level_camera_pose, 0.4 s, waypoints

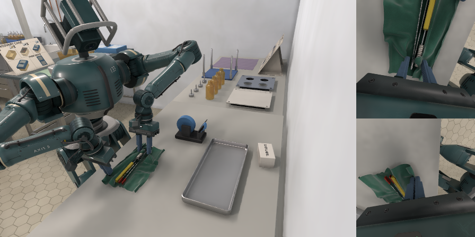R -274 536 625, 11 96 25, -91 0 41, 2. L -161 540 747, -8 98 -18, -91 0 40, 32. Base. Camera 1440, -2 48 88, 100 5 0
R432634406511596525409500541002 L460635437492598482409500540032 B500500500

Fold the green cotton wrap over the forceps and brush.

R431634406511596525409500541003 L459636437492598482409500540032
